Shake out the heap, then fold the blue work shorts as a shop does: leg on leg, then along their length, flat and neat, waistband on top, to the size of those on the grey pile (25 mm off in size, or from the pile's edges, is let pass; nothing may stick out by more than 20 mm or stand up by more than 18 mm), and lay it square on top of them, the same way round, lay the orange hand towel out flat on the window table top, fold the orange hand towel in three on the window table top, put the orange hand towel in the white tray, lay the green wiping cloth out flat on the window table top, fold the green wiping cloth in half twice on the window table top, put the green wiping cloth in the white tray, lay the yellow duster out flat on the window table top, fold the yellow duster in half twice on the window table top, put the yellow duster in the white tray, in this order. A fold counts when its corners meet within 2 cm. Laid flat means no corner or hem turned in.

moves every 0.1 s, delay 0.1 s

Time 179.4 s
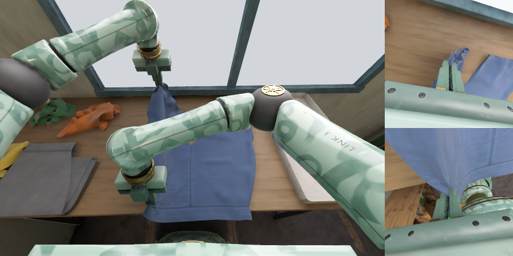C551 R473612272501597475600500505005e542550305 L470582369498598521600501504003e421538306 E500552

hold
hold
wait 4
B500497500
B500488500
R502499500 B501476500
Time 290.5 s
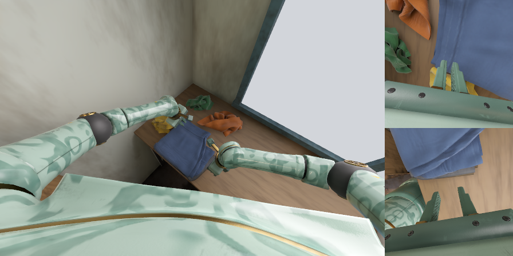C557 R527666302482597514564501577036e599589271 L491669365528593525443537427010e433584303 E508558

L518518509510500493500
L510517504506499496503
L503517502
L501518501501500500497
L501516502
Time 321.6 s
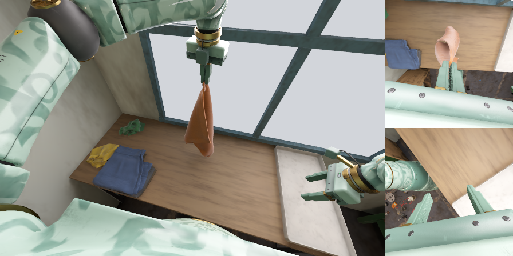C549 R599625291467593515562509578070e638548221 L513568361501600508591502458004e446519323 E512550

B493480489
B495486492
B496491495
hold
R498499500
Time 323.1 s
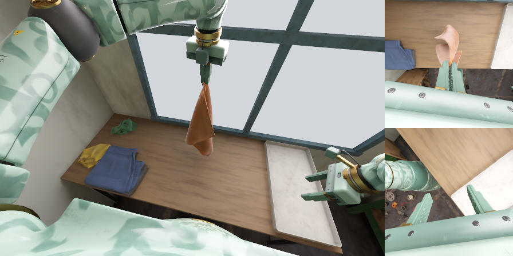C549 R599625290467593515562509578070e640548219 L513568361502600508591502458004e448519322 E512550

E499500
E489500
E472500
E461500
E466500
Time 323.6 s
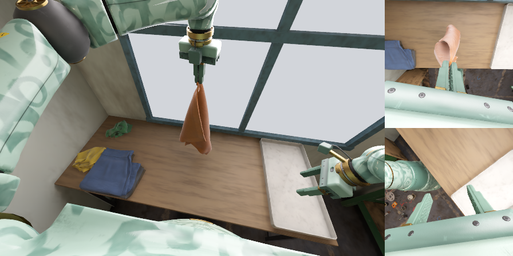C549 R595624296467593513557509582070e641548228 L505568361501600508593502464004e443519319 E508550

hold
hold
hold
hold
hold
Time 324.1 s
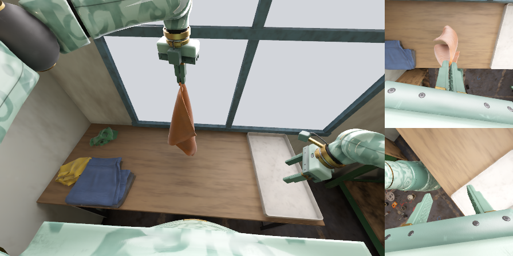C549 R589625305465593510549509587070e640548241 L493568361500600508596502473004e435519313 E503550

hold
hold
hold
hold
hold
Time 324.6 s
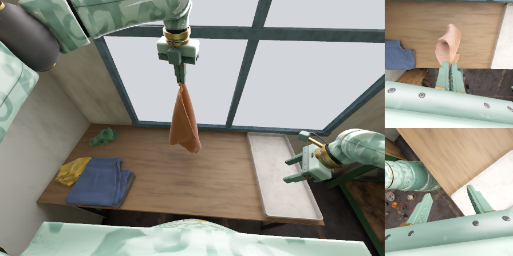C549 R589625305465593510548509587070e640548241 L493568361500600508596502473004e435519313 E503550

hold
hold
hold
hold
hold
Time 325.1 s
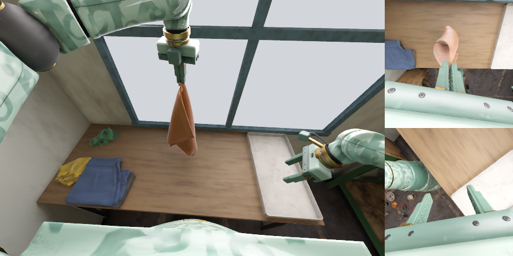C549 R589625305465593510548509587070e640548241 L493568361500600508596502473004e435519313 E503550

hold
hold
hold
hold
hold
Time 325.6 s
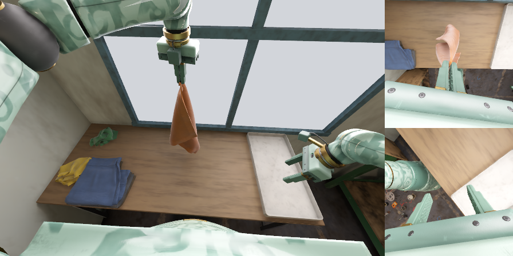C549 R589625305465593510548509587070e640548241 L493568361500600508596502473004e435519313 E503550

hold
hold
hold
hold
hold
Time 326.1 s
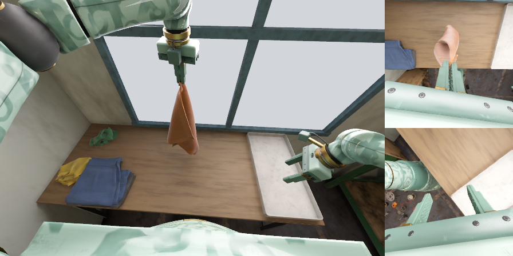C549 R589625305465593510548509587070e640548241 L493568361500600508596502473004e435519313 E503550

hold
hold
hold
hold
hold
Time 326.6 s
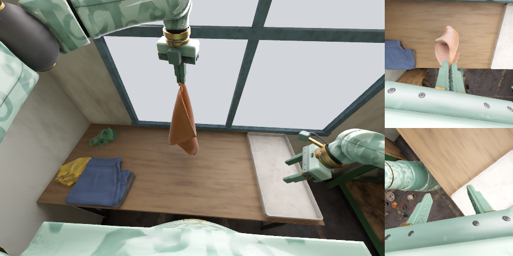C549 R589625305465593510548509587070e640548241 L493568361500600508596502473004e435519313 E503550

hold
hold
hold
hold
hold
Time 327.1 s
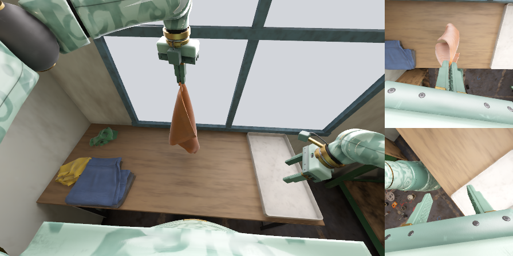C549 R589625305465593510548509587070e640548241 L493568361500600508596502473004e435519313 E503550

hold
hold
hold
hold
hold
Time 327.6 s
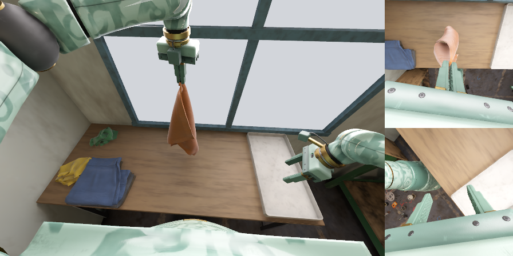C549 R589625305465593510548509587070e640548241 L493568361500600508596502473004e435519313 E503550

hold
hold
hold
R491501503502500502500
R482503507504501505500
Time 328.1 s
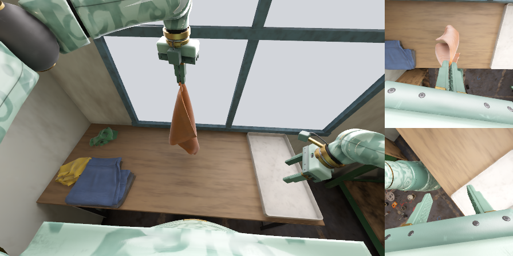C549 R589625305465593510548509587070e640548241 L493568361500600508596502473004e434519313 E503550

R472503510506501507500
R464503513507501509500
R460504517508502511500
R458506520509502511500
R457506520509502511500
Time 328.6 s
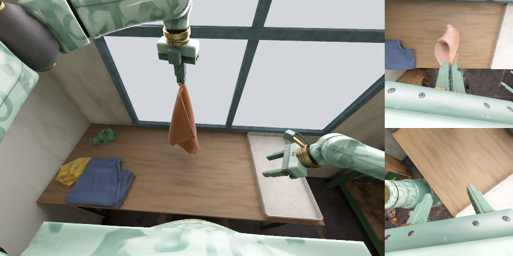C549 R571627312451585521549506587070e638556245 L493568361500600508596502473004e435519313 E503550

R455505519509502511500
R456505518509502511500
R457505517509502511500
R458505517509502511500
R458506519509502511500
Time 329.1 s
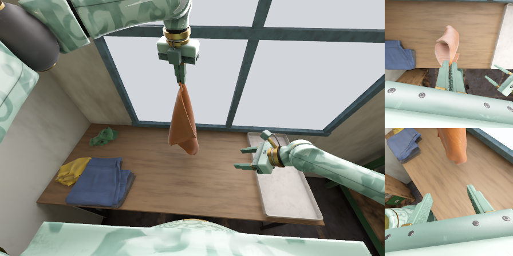C549 R547631322437569535551503586070e630572252 L493568361500600508596502473004e435519313 E503550

R459506519509503511500
R461506518509503510500
R470505514508502508500
R480503509505501506500
R491501504503501503500
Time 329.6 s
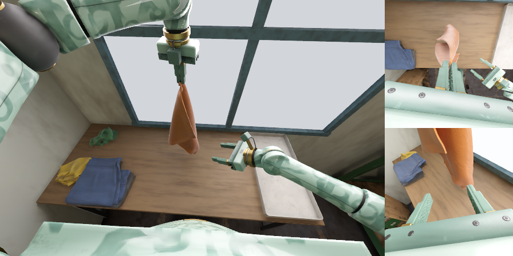C549 R528634331427551546554500584070e618587256 L493568361500600508596502473004e435519313 E503550

R497500501
hold
hold
hold
hold
hold
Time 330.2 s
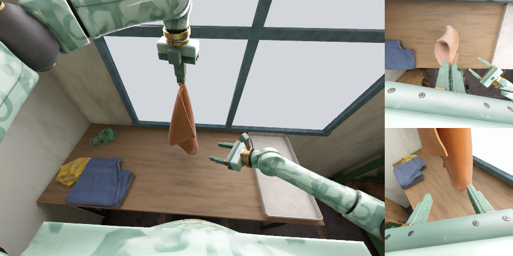C549 R527634332427549548554499584070e616589256 L493568361500600508596502473004e435519313 E503550

hold
hold
hold
hold
hold
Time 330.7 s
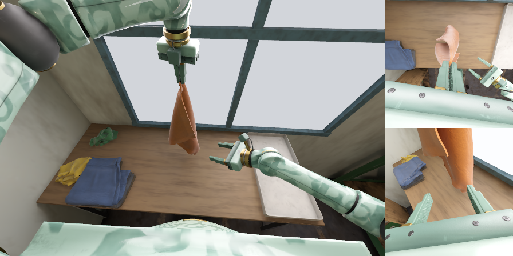C549 R527634332427549548554499584070e616589256 L493568361500600508596502473004e435519313 E503550

hold
hold
hold
R500500498 L500499497 B502500500
R500500495 L500499494 B504500500
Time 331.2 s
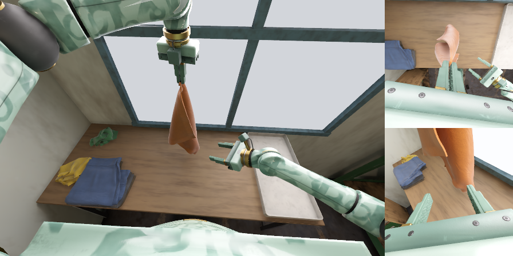C549 R527634332427549548554499584070e616589256 L493568361500600508596502473004e435519313 E503550

R500500492 L499500493 B507500500
R499500490 L499500490 B510500500
R499500488 L499500488 B512500500
R499499487 L499500487 B513500500
R499500485 L499499485 B514499500
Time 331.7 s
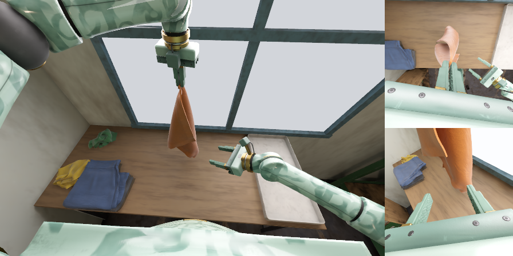C549 R526634326427549548554499584070e617590251 L492568356500600509596502473004e431518311 E503550

R499500484 L499499484 B515499500
R499500485 L499499485 B515500500
R499500487 L499499486 B514500500
R498499488 L499500488 B512500500
R499499489 L499500489 B510500500
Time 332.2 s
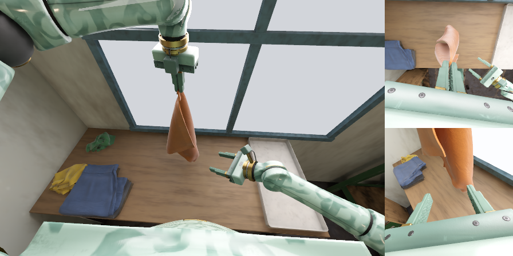C549 R526634319427549548554499584070e618591245 L492568348500600509596502473004e427516310 E503550

R499499491 L500499491 B507500499
R500500495 L500499494 B505500500
hold
hold
hold
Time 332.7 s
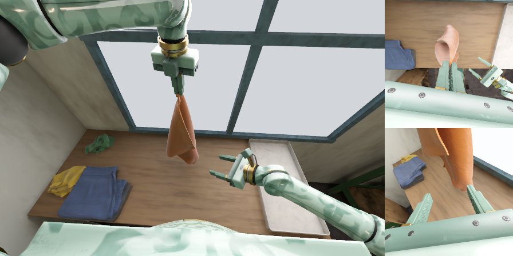C549 R526634316427549547554499584070e618591243 L492568345500600508596502473004e425515310 E503550

hold
hold
hold
hold
hold
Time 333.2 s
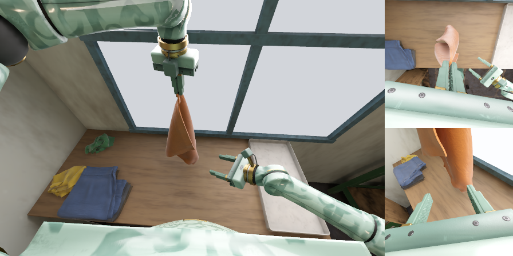C549 R526634316427549548554499584070e618591243 L492568345500600508596502473004e425515310 E503550

hold
hold
hold
hold
R499500500500499500497
R497499501500497501500
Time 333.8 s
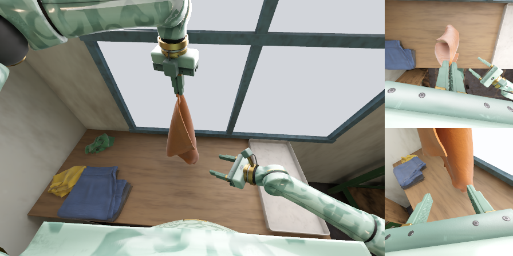C549 R526634316427549548554499584070e618591243 L492568345500600508596502473004e425515310 E503550

R496497503500494502493
R494495507501490504500
R493494510501488505494
R495495512501487504500
R495495511501487504493
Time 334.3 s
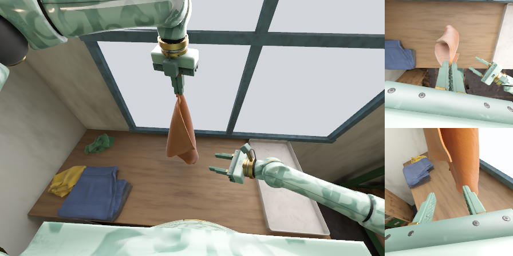C549 R523632319419544538542501591054e621584256 L492568345500600508596502473004e425515310 E503550

R492493509501486505500
R491492509501485506493
R491492510501485506500
R491494511501485506494
R491494512501485505500
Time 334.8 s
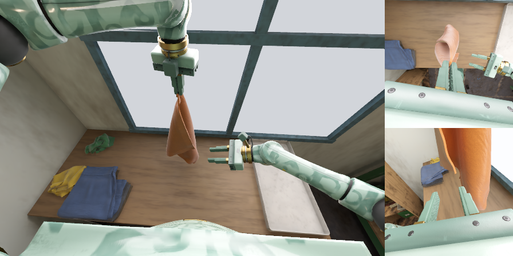C549 R519629325408536516517502598040e614587264 L492568345500600508596502473004e425515310 E503550

R491493512501485505493
R492493511501485505500
R493493511501486505497
R494494510501488505500
R496496507500490503500e476501516
